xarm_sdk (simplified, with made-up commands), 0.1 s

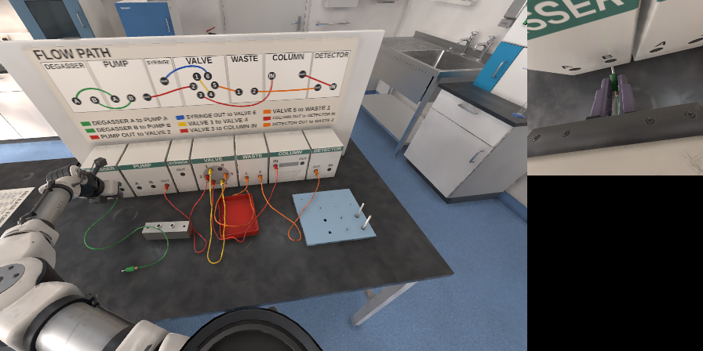R 838 456 61, 50 0 -87, -1 -100 0, 11. Base. Head -8 44. Camera 251 -11 660, 71 -10 -69, -14 -99 0
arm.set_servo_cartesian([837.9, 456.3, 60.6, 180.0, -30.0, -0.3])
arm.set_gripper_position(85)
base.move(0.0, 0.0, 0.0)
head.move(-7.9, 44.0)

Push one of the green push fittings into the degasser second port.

arm.set_servo_cartesian([845.7, 456.8, 60.1, 180.1, -30.0, -0.1])
arm.set_gripper_position(0)
